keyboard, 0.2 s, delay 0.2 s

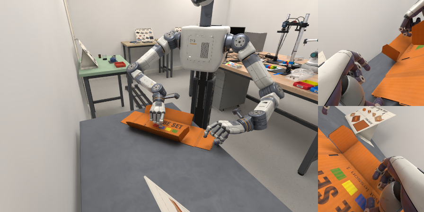R 3 500 701, -3 88 -48, -1 -48 -88, 22, tips 12 21 106, 17 72 107, 6 43 74, -10 40 66, -21 39 60. L 221 483 586, -65 74 -18, 72 67 19, 42, tips 16 -8 119, 15 -86 120, 6 -44 74, -10 -40 66, -21 -39 60. Camera 1367, -1 47 88, 100 1 0

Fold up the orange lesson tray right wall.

R> d1 z7 L> a9 f1 w5
